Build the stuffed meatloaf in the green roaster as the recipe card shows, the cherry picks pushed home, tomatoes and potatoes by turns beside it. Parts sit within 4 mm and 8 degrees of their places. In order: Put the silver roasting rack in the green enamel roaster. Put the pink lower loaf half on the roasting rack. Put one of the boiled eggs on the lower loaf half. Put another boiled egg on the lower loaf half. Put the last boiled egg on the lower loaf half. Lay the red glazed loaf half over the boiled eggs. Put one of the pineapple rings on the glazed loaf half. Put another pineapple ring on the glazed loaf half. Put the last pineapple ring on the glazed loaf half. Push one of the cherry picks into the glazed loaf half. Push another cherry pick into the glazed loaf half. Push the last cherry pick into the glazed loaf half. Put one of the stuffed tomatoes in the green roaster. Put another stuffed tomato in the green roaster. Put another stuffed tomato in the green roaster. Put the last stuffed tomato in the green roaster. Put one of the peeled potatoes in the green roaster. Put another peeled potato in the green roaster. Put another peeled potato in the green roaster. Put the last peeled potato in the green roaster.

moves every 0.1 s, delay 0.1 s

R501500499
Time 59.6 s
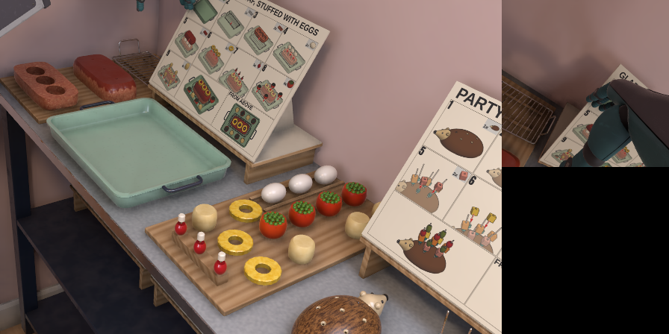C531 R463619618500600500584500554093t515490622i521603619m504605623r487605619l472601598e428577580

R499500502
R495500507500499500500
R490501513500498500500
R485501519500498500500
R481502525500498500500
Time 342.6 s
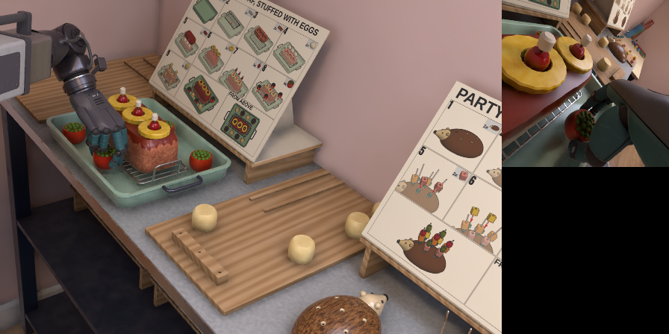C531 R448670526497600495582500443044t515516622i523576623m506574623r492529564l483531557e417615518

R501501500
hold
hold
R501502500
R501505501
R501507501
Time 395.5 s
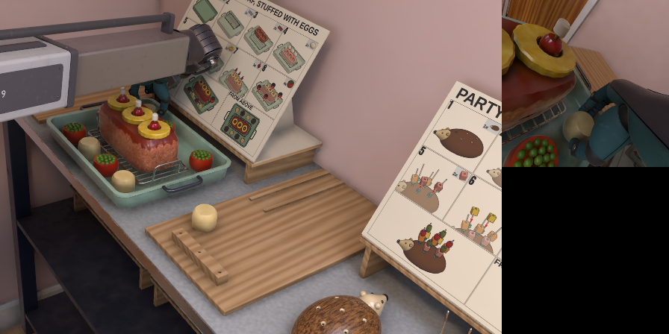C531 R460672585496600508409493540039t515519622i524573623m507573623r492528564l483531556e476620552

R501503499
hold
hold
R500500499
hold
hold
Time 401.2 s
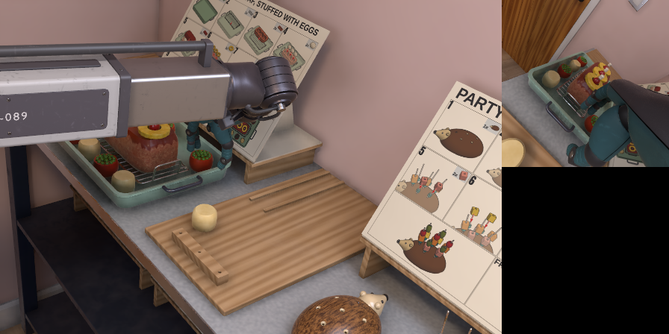C531 R498652506498600509427492568058t515511622i524583623m507584623r492532578l482532570e500603476

R502506463499503500500
R502509468499503500500
R502515476
R502520483500501500500
R502522490
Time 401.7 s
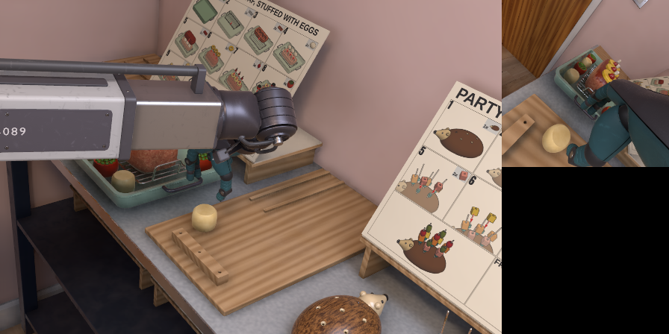C531 R500658490499600509430493571058t515511622i524583623m507584623r492532578l482532570e499607459

R501522496
R501520499
R500517499
R501514500
R501512500
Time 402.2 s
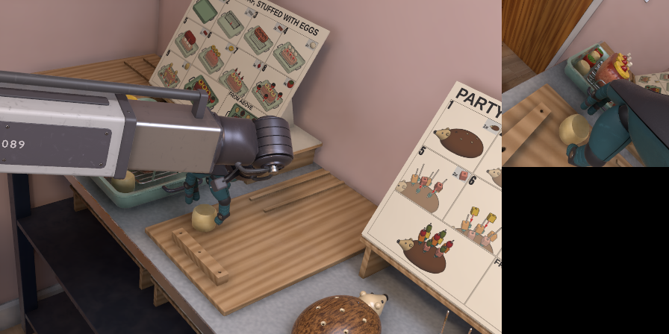C531 R500668488499600509431493572058t515511622i524583623m507584623r492532578l482532570e499616457

R501509500
R501506500
R500504500
hold
R501500500
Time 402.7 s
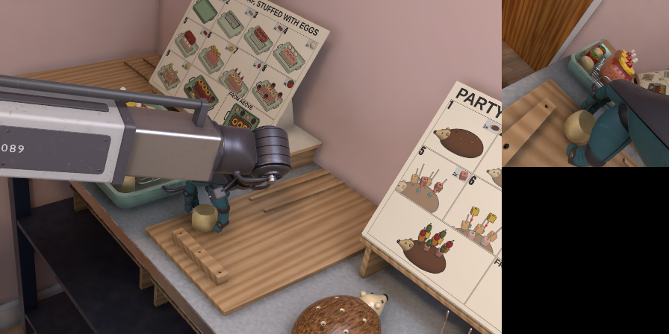C531 R500672488499600509431493572058t515511622i524583623m507584623r492532578l482532570e500619457

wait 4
R500501501
hold
R501500500
hold
hold
Rt500504500i500495500m500496500
Rt500507500i500493500m500493500
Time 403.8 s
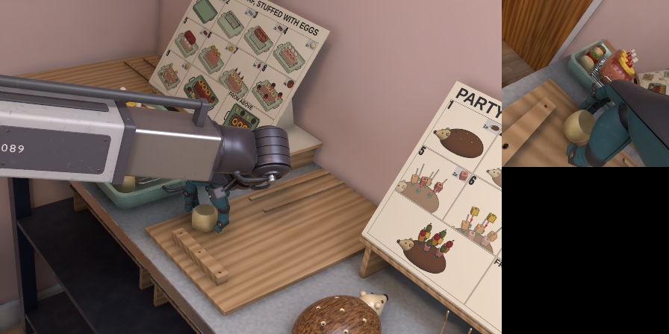C531 R500672488499600509431493572058t515511622i524583623m507584623r492532578l482532570e500619457

Rt500510500m500495500
Rt500508500i500495500m500495500
Rt500496500i500499500m500499500
Rt501500499i499497500m499497499r500499498l500500499
Rt501508498i499494500m499494499r500499496l501499497
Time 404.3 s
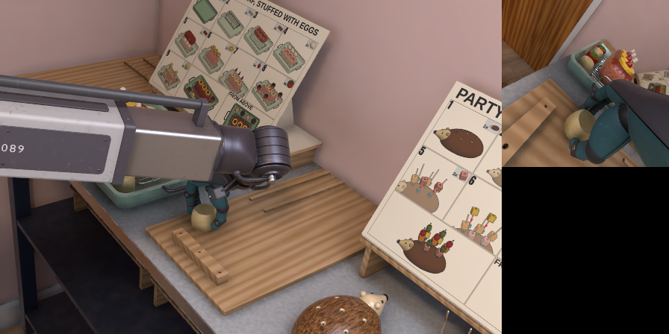C531 R500672488499600509431493572043t515518622i524576623m507577623r492532578l482532570e500619457

Rt501517496i499490499m500490498r500499496l501499496
Rm500491498r500499496l502499496
Rt501517496i499488498m500490497r500499496l502500496
Rr500499496l501500496
Rm500490498r500499496l501499496
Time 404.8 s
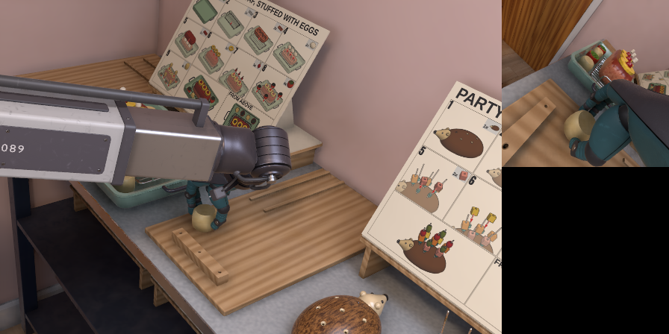C531 R500672488499600509431493572039t515519621i524574623m506573622r492530574l483531565e500619457

Ri499490499m500491498r500499496l501499496
Rt501518496r500499496l501500497
Rt501512497i499493499m500494498r500499496l500500498
Rt501511498m500494499r500499496l500500498
R501498500t501509498i499494499m500495499r500500496
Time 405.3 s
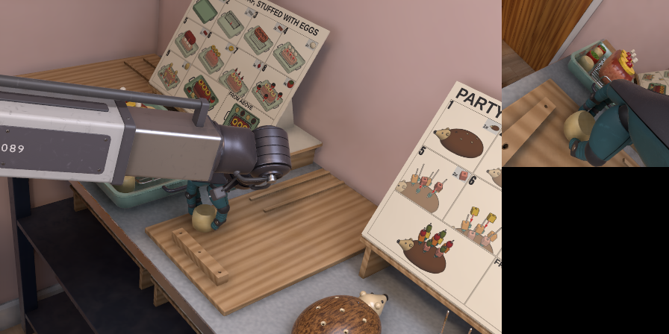C531 R500672488499600509431493572040t515518622i524573623m506573623r492528567l484530559e500619457

R501496500t501510498l500501499
R500495500t501511498r500500497
R500494499t501512498r500500497
R501493499
R501491500t501513497m500494498
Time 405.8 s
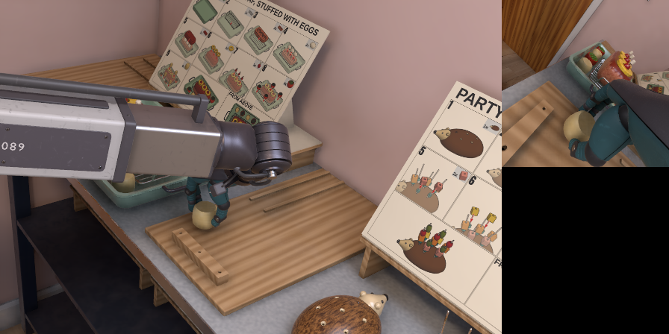C531 R500670488499600509431493572040t515518622i524573623m506573623r492528564l483531556e499618457

R501490500t501514497i499493499m499493498
R501493500t501516497i499492499
R501497500t501517497i499491499m500492498
hold
Rt501515497
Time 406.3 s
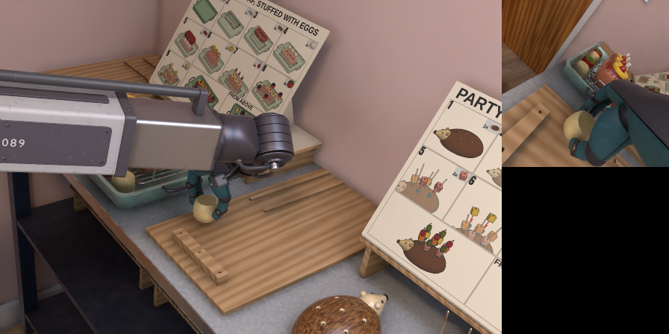C531 R500666488499600509431493572039t515519622i524573623m506573623r492528564l483531556e499615457

Rt501513497i499492499m500493498
R501496501t501510498i500494499m500495499
R501490504500499500500t500509498i500495499m500496499
R501482509500498500500
R502477516500497500500t501510498
R501477525500496501500t501514497i499493499m500493498
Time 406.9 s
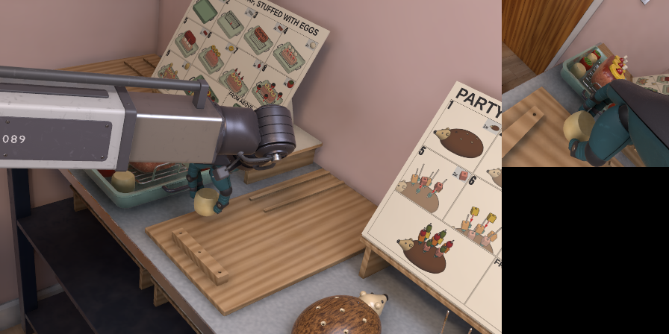C531 R500662490499600509430493571040t515518622i524573623m506573623r492528564l483531556e500611459

R501481535500494501500t502517496i499492499m499492498
R500487542500493500500t502518496i499491499
R499492546500493500500
R498495547500493500500t501516497m500492498
R498496547501493500500t501515497i499492499m500493498
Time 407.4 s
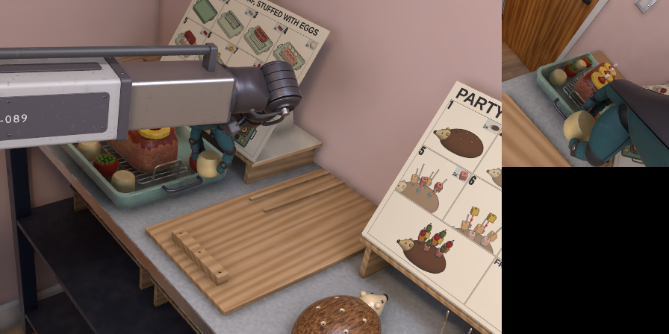C531 R499654509498600508422493563039t515519622i524573623m506573623r492528564l483531556e502604478

R496497546501493500500t501513497
R493498545501493500500t501512498i499493499m500494498
R490499543501494500500t501511498i499494499m500495498
R488500542501494500500m500495499
R485501539501495500500t501512498
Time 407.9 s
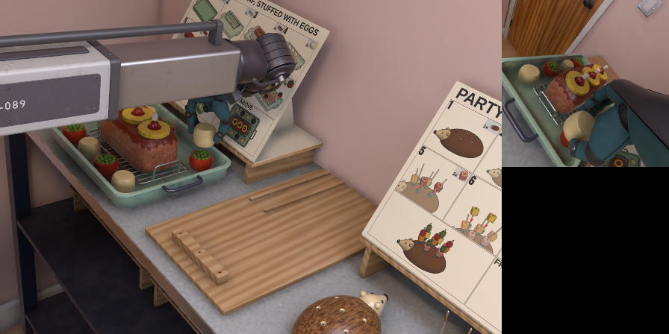C531 R495652531497600508415494553040t515518622i524573623m506572623r492528564l483531556e502603503

R483503536501495500500t501514497i499493499m500494498
R483507532501495500500t501515497
R485511529500495500500
R489515522500497501500i499492499
R493520514m500493499
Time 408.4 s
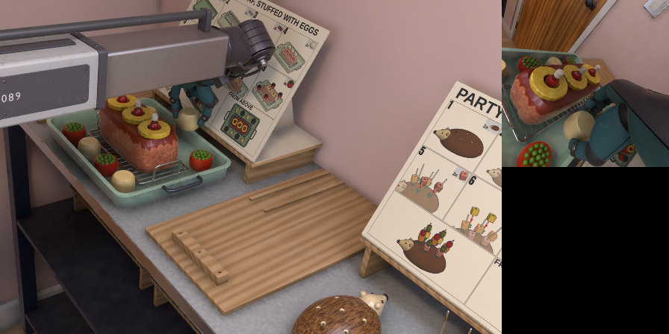C531 R485655552497600507410494543039t515518622i524573623m506572622r492528564l483531556e496606522

R496522507501500500500t501516497
R499520502
R501518500t500514497
R501514499t500512497i499493499m500494498
R501511498t500507499i499495500m500497499
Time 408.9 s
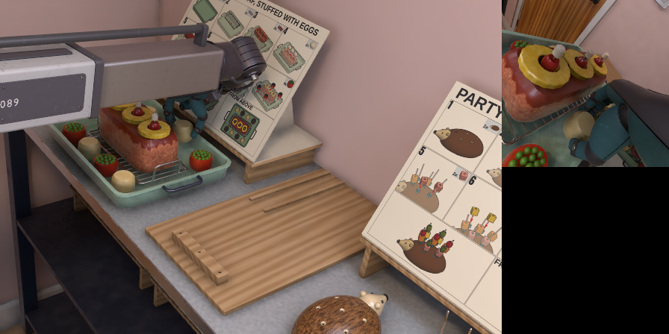C531 R483666556496600508410493542039t515519622i524573623m506573623r492528564l483531556e494615526

R501508498t500506499i499496500r499501500l501500502
R501504499t500507499
Rt500506499r499501501l501500503
Rt500505499i500497499m501498499r500501501l501500504
Rt500504499r500500502l500500504
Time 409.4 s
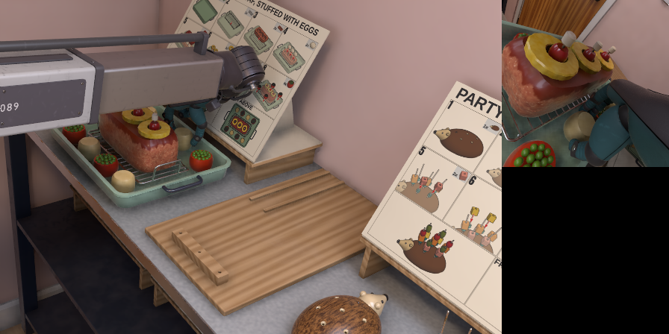C531 R483670556496600508410493542040t515518622i523573623m506573623r492529565l483531558e494618526

R501500499t500505499r500500502l500500504
Rt501509498i499496499m500496499
Rt501514497i499493499m499494498r500500498l501500500
Rt501517496i499492499m499492498r500500496l501500498
Rt502519496i499490499m500491498l501500497
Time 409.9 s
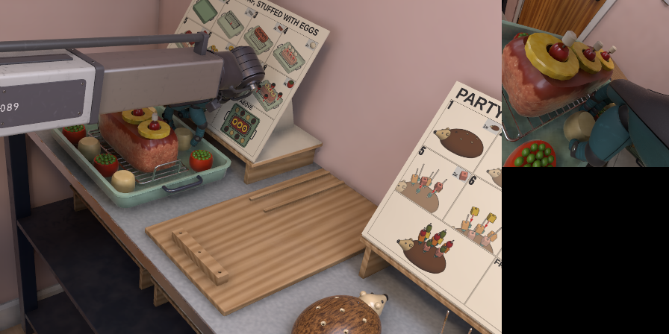C531 R483670556496600508410493542040t515518622i524573623m506573622r492529569l483531561e494618526

Rr500500496
Rl501500499
Rt501511498i499493499m500494498r499500497l500500499
R501500499t501509498i499494499m500495498
R501502498t500509499i499495500m500496499
R502504498l501500500
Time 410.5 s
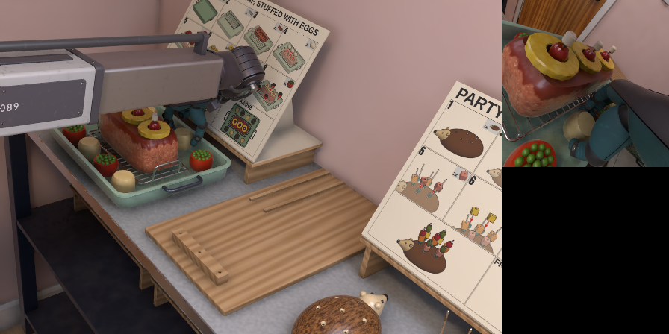C531 R483670556496600508410493542040t515518622i524573623m507572622r492529564l483531557e494619526

R502505498t501512498r500500499
R501505499t501509498i500495499
R500505499t501506499i500496499m500497499l501500501
R500504499t500504499i500497499r500501501l501500503
R501503500t501506499r500501502l501500504
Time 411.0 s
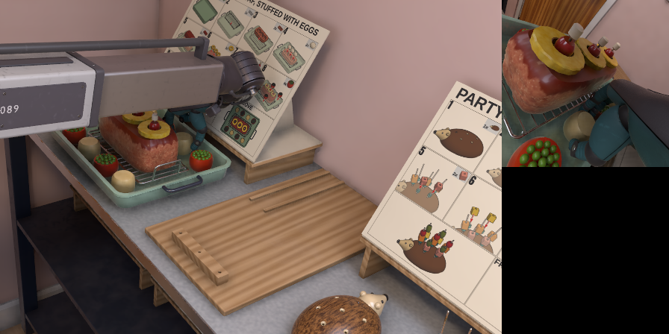C531 R483673555496600508410493542040t515518622i524573623m507573623r492529564l483531557e495621525

R501502500t501510498i499495499m500496499l501500503
Rt501514497i499493499m500494498r499500498l501500501
Rt501517497i499492499m499493498l501500499
Rt501518496i499491499m499492498
Rt501519496i499490499r500500497l500500499
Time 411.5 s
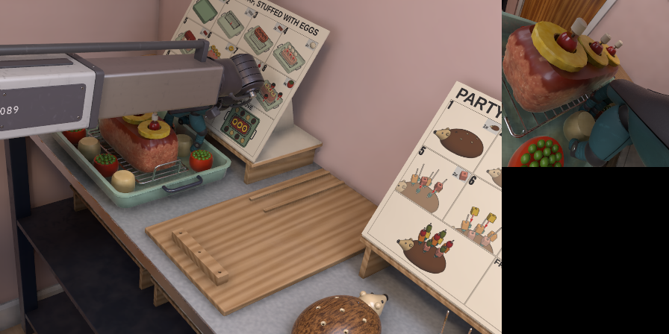C531 R483674556496600508410493542039t515518622i524573623m506572622r492529566l483531558e495622525

Rt501512498i499494499m500495499r500500498
Rt500504500i500498500m500498500r499500500
Rt500499500i500501500m500500499r500500501
Rm500501500l501500501
Rt500499500i500501500
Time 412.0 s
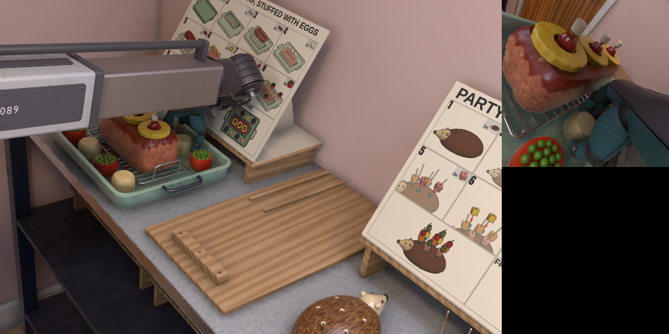C531 R483674556496600508410493542041t515517622i524574623m506573623r492529565l482531557e495622525

Ri500501500m500501500
Rt500497500i500503500m500503500
Rt500497500i500504500m500503500
Rm500504500r500500503l500500503
Rt501500500i500503500m500503500r500499505l500500505
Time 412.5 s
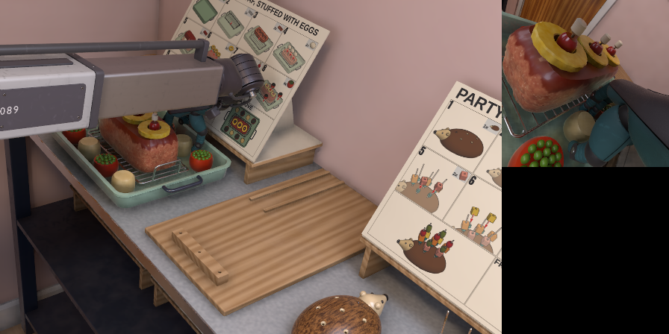C531 R483674556496600508410493542046t515515622i524576623m506576623r492529565l483531558e495622525

Rt500501500r500499506l500500507
Rt500501500m500501500r499500505l500501508
Rm500501500
Rr500501503l500502505
Rr500501502l500501502
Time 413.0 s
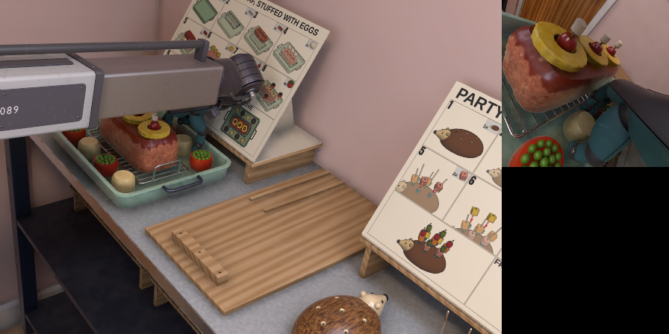C531 R483674556496600508410493542050t515515622i524580623m506580623r492529574l482531567e495622525

Rr500501502l500501502
R501498499l500501502
R502495499r500501501
R502492499
R502490498
R502489498
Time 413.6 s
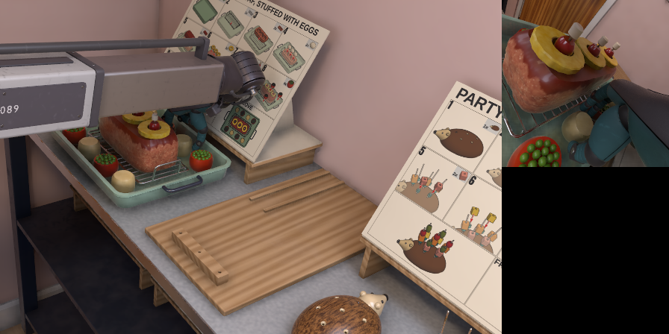C531 R483672556496600508410493542050t515515622i524580623m506580623r492531578l482533570e495620525

R502487499
R501484499
R500482499
R500480500
R500478500
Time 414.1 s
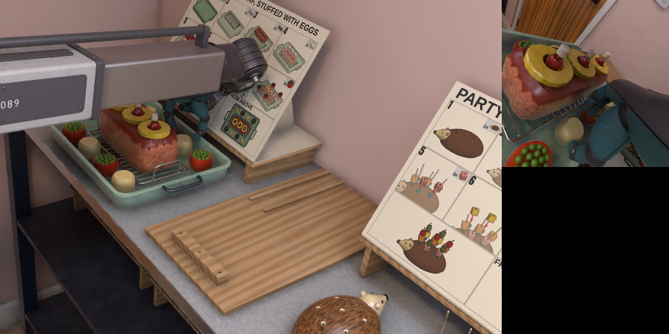C531 R484666555496600508410493543050t515515622i524580623m506580623r492531578l482533570e495614525

R500479500
R501483499
R501490499
hold
hold
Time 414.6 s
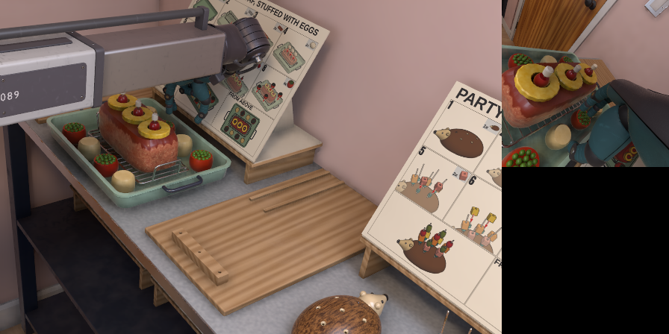C531 R483655555496600508410493542050t515515622i524580623m506580623r492531578l482533570e495606525

R504494494500501500500t500498500i500502500m500502500
R507487488500503500500t500495500i500506500m500506500
R511482481500505500500t500491500i500509500m500509500
R514480475500507500500t500489500i500510499m500510500
R516482470500511501500t500489500i500510498m500511500
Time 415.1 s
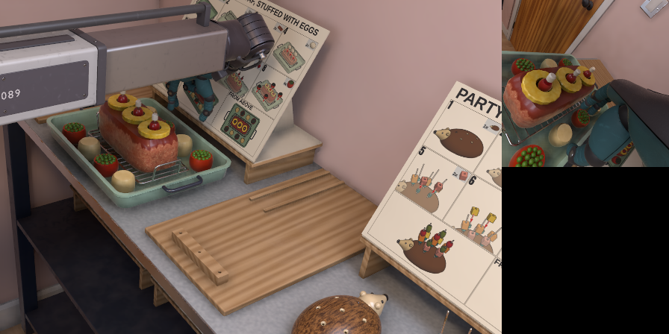C531 R485652552497600508411493545058t515511622i524584623m506584623r492531578l482533570e496602520

R516487468499515501500t500489500i500510498m500511500
R517492466498517500500t500489500i500510497m500511500
R517496464498517500500t500491500i500508498m500509500
R517498464499517500500
R517498466499517500500
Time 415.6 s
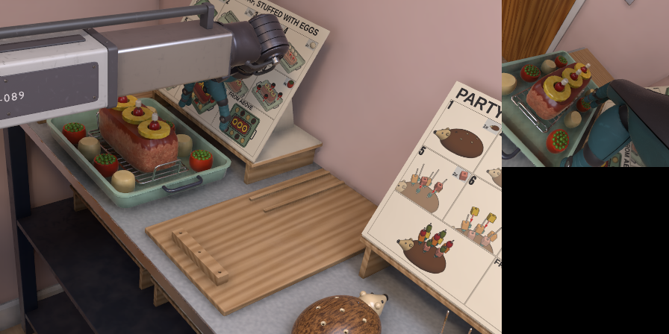C531 R495645534498600507427494568093t515492622i524602620m506603623r492531578l482533570e499596499

R517498466498518500500
R518499465498518500500
R517498463498517500500
R517498462498517499500
R517497463499517499500
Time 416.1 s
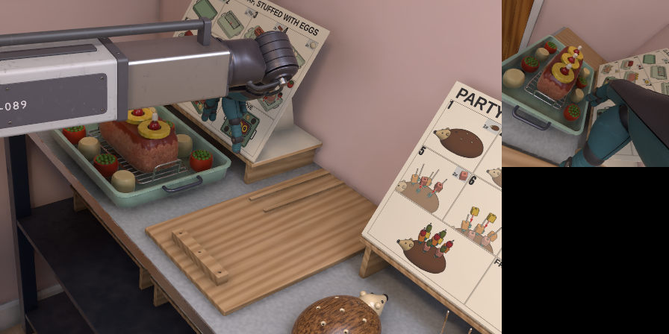C531 R505644516500600505453495588093t515490622i524603619m506605623r492531578l482533570e500595478

R516497465499517500500
R516495466498518500500
R517493466498518500500
R514492468498517500500
R512492471499517500500
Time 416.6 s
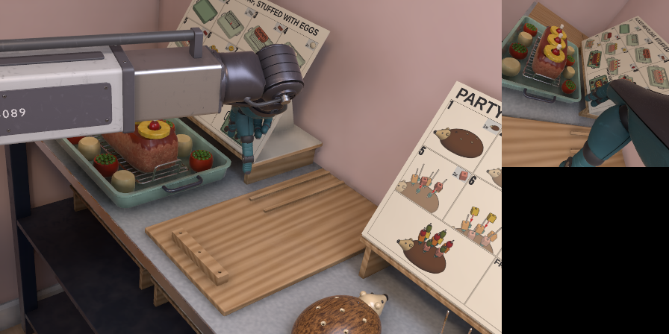C531 R514641497501600503484498599093t515490622i524603619m506605623r492531578l482533570e499593459

R510492475499516501500
R510492477499514501500
R509492480499512500500
R507492483499511500500
R506493487499509500500
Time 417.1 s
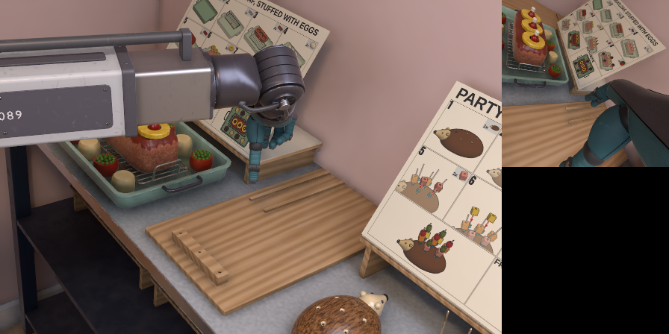C531 R519637484500600501510499600093t515490622i524603619m506605623r492531578l482533570e496589448

R505495490499507500500
R504496493500505500500
R503497495500503500500
R502499497
hold
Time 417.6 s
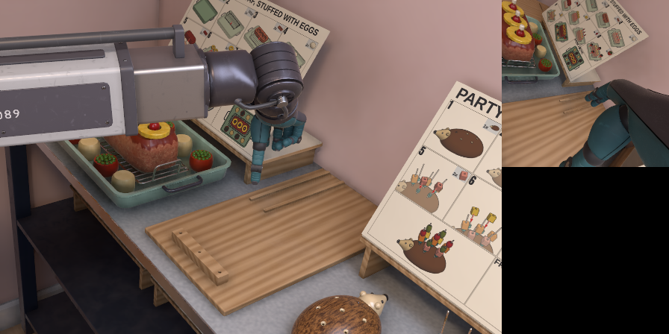C531 R522634478500600501524499597093t515490622i524603619m506605623r492531578l482533570e495586444

hold
hold
hold
hold
R501500501
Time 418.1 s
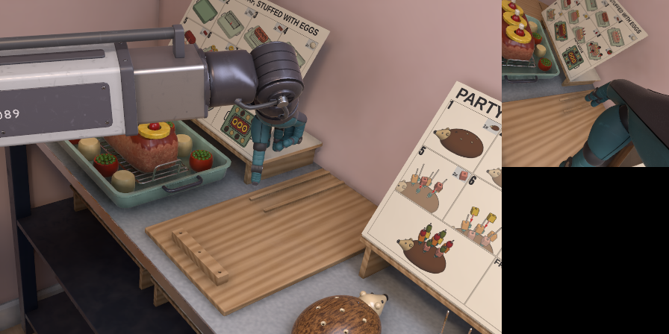C531 R522634478500600500524500597093t515490622i524603619m506605623r492531578l482533570e495586444

hold
hold
hold
hold
hold
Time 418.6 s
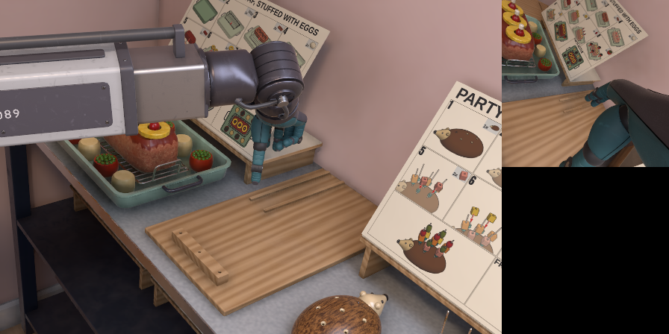C531 R522634478500600500524500597093t515490622i524603619m506605623r492531578l482533570e495586444

done
